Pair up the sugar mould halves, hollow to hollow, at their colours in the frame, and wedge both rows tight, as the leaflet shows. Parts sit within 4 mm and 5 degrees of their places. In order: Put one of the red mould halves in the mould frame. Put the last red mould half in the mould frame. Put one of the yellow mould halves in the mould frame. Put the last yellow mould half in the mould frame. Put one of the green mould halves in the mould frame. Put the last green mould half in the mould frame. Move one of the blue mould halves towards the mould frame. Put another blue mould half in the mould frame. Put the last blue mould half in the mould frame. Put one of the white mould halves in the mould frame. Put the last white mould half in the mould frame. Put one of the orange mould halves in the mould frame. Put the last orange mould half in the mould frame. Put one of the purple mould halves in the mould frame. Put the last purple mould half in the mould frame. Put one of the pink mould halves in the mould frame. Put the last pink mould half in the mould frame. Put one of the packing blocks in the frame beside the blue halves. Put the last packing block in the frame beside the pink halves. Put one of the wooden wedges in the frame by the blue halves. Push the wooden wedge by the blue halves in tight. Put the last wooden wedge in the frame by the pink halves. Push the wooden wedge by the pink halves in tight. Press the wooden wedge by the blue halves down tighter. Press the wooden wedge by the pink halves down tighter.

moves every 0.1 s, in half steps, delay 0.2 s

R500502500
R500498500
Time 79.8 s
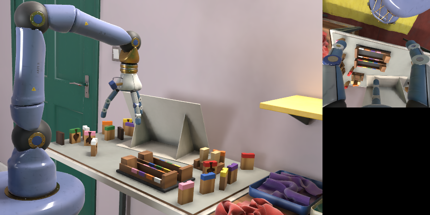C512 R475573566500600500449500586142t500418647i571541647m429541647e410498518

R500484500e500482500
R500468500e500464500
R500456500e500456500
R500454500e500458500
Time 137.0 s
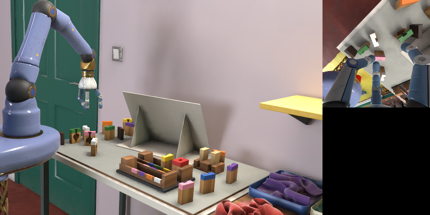C512 R416597698500600500593499463046t500489647i561535647m490505646e381489640

R528516542502508498500
R535518548504510498500
R543518562504512496500
R548518573506514496500
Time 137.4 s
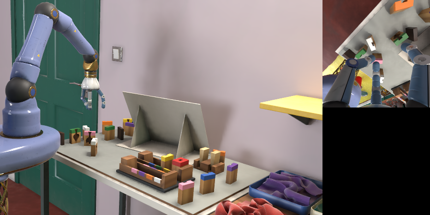C512 R421599706501600501591499458046t500489647i561535647m490505646e384493648

R550520579506516496500
R552520579506516494500
R552524577506514494500
R550526577508514496500
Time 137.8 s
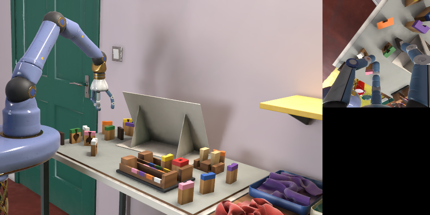C512 R431601721504600503586499449046t500489647i561535647m490506646e389503660

R552526577508516496500
R552526577508516496500
R548532571506514496500
R547536563506512496500
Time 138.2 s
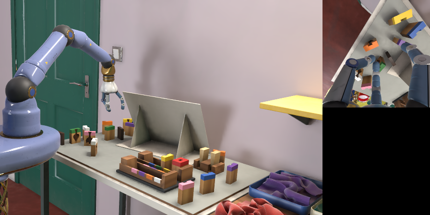C512 R441606737506600506580499440046t500489647i561535647m490506646e396519671

R539536552506508496500
R532534542506506498500
R524530531504506498500
R517526523
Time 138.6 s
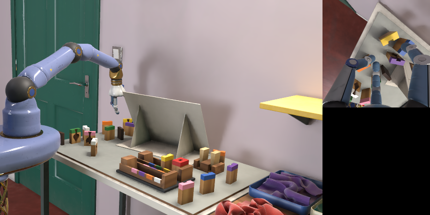C512 R450613750508599509575499434046t500489647i561535647m490506646e403537678

R509516513502502498500
hold
hold
hold
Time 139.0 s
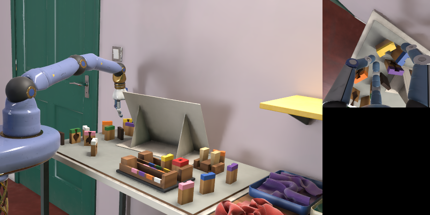C512 R453617754509599510573500432046t500489647i561535647m490506646e405545679

R500504500
hold
R500510500
R504524502
R506534504
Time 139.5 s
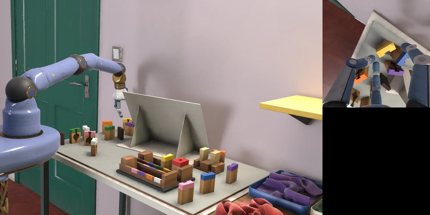C512 R453617754510599510573500432046t500489647i561535647m490506646e405545679

R504534504
R504526502
R504520500
R504514500
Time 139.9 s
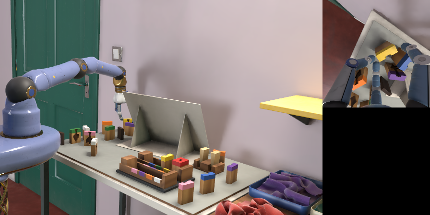C512 R454622755510599510573500432046t500489647i561535647m490506646e406550680

hold
hold
R500504500
hold
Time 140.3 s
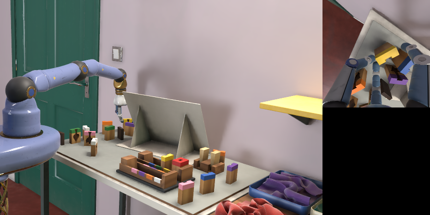C512 R455624755510599510573500432047t500489647i561535647m490506646e407552680

R498506500
R496510498
R496510498
R498508500
hold
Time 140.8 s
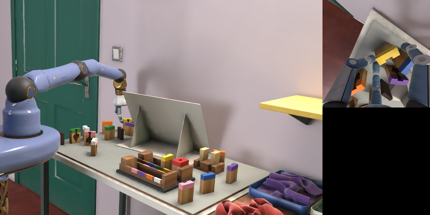C512 R454625755510599510573500432047t500489647i561535647m490506646e406551680

hold
hold
Rt500503500i491495502m503498500
hold
Ri491495502m503499500
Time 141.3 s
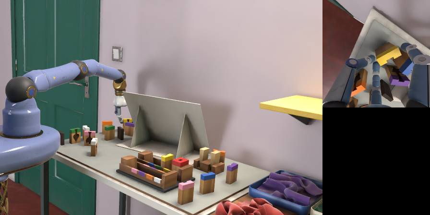C512 R454625755510599510573500432044t500489647i560534647m490505646e406551680

Ri491495501
Rt500501500i491495501
Rt500502500
Rt500503499m503500500
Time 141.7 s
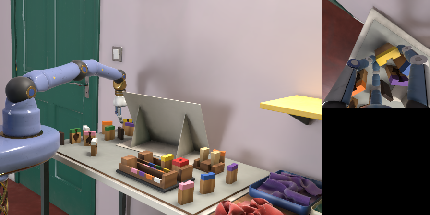C512 R454625755510599510573500432036t500491647i552530649m492504647e406551680

Rt500504498m504500499
Rt500504498m505500499
Rt500504497m505500497
hold
hold
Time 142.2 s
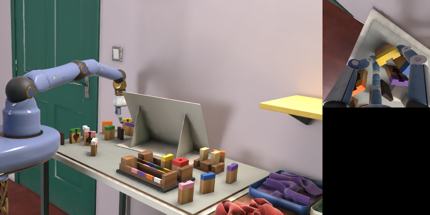C512 R454625755510599510573500432035t500492647i552530649m493504647e406551680

R500492500
R498478498
R498464496
R496452496
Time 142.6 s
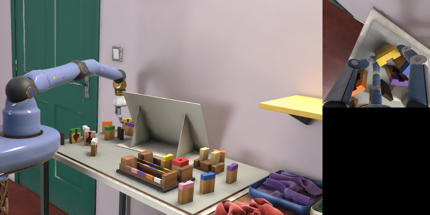C512 R454623755510599510573500432035t500493646i553530649m493505646e406549680

R494436496
R490424493
R481422473500498500500
R473430450500496500500
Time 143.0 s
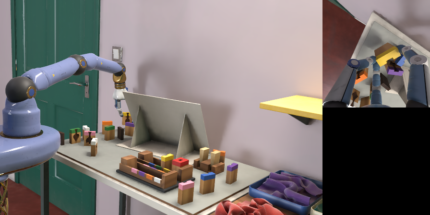C512 R453609754510599510573500432035t500493646i553530649m493505646e404541678

R462452426498494500500
R453480413498494500500
R447494409498492500500
R445498411496490500500
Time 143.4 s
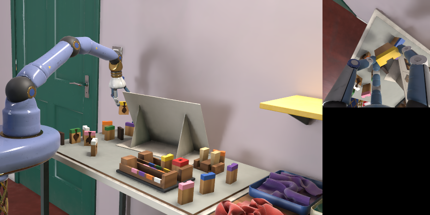C512 R447599742510599511575500434035t500493646i553530649m493505646e395515668

R445504413496492500500
R447508411496492500500
R449506407496490500500
R451506405498492500500
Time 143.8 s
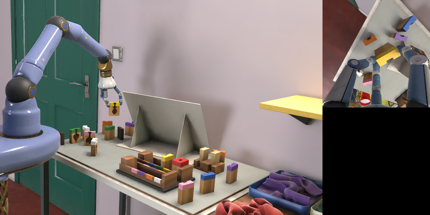C512 R435598723510599511579499439035t500493646i553530649m493505646e386498655

R461506404498492500500
R475506402496490500500
R501502404496490500500
R525500407498490500500
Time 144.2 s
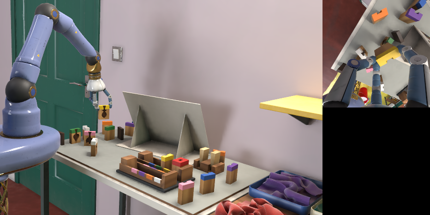C512 R426599703510599511583498445035t500493645i553530649m493505646e381488640

R547500412498490502500
R561500417498492502500
R566504422498492500500
R569506420498492500500
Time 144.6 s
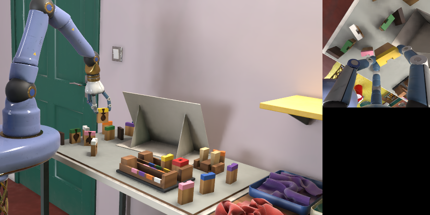C512 R432598683509599511587498451035t500493645i553530649m493505646e383485629

R572506422498492500500
R576504422498492500500
R573502420498492500500
R569500418500492498500
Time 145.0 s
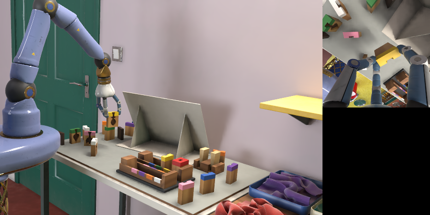C512 R448598666508599511590498457035t500493645i553530649m493505646e389485626

R567502420500492498500
R566504422500492500500
R568508424498492500500
R568510424498492498500
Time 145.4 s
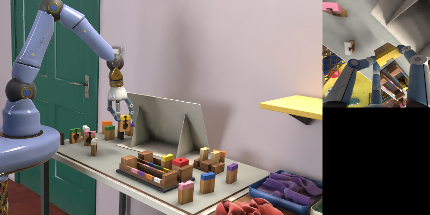C512 R463598649507599512593498462035t500493645i553530649m493505646e397487623

R568508424500492498500
R569502420500492498500
R569500418500492500500
R567500418500492500500
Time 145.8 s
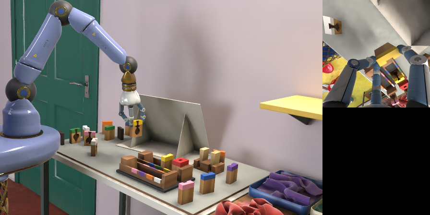C512 R478599633506599513595498468035t500493645i552530649m493505646e408491621

R567500420500492498500
R568500422500492498500
R566514428500492498500
R558534437498494498500
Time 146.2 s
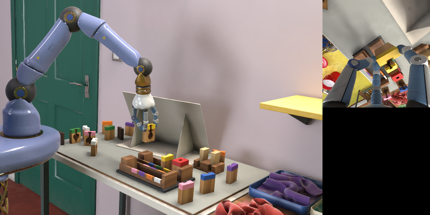C512 R492598615506599513597498474035t500493645i552530649m493505646e420498615

R539548456498496498500
R521554475500498498500
R507552490
R500542496
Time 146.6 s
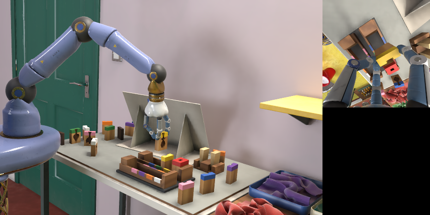C512 R503605604505599513598498479035t500493645i552530649m493505646e430506611

R498524498
hold
R500504500
hold
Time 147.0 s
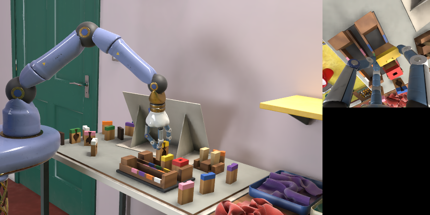C512 R504612602505599513598497479035t500493645i552530649m493505646e432508610

hold
hold
hold
R500504502
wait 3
R500508494
R503514488
R503516486502502502500
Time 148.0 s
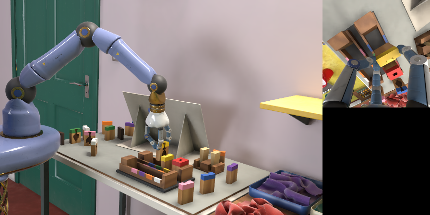C512 R504612602506599513598497479035t500493645i552530649m493505646e432508610

R501516488
R500516494
R500514498
R500510500
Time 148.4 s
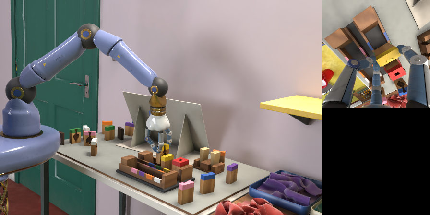C512 R504614600505599514597498478035t500493645i552530649m493505646e434510609

R498506500
hold
hold
R502502500
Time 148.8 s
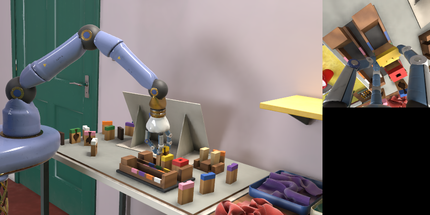C512 R504616600505599514597498478035t500493645i552530649m493505646e434510609

R504502500500502502500
hold
hold
R502502500
hold
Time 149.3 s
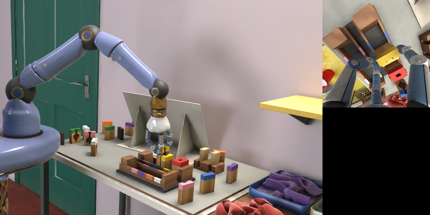C512 R505615600504599514597499477035t500493645i552530649m493505646e434511609

hold
R500506500500500498500
hold
R502508500
R502512500
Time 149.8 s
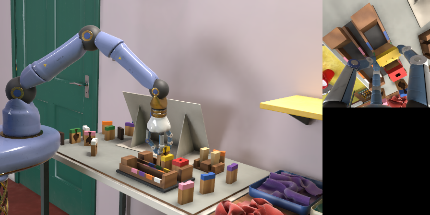C512 R505616600505599514597499477035t500493645i552530649m493505646e434511609

R500518500
R500522500
R502524500
R502522500
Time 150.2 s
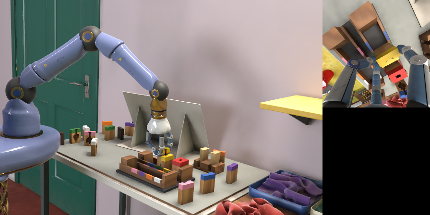C512 R505618600505599514597499477035t500493645i552530649m493505646e435513609

R502518498
R502516496
R506514492
R511510489
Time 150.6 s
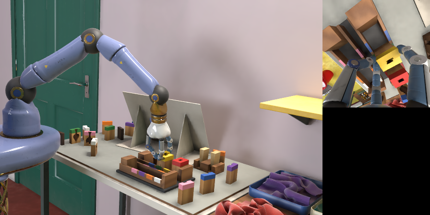C512 R505622600505599514597499477035t500493645i552530649m493505646e437514608

R515506487
R515504487
R515504487
R515502487
